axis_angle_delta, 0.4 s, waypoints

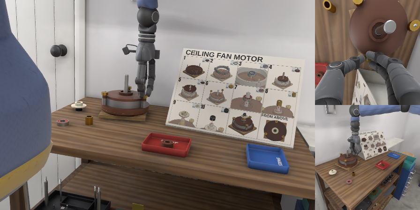R 833 -85 106, -1 0 -100, 100 6 -1, 5, tips 0 -18 176, 15 5 175, -15 14 178. Base. Camera -189 -428 350, 93 26 -26, 29 -96 7

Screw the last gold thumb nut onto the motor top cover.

position: 0.0 -0.1 -0.1; rotation: 0.06 -0.05 1.00 3.8; gripper: 0.3; thumb: 0.0 0.3 -0.1; index: 0.0 0.8 0.2; middle: 0.0 -0.5 -0.2
base: 0.0 0.1 0.0
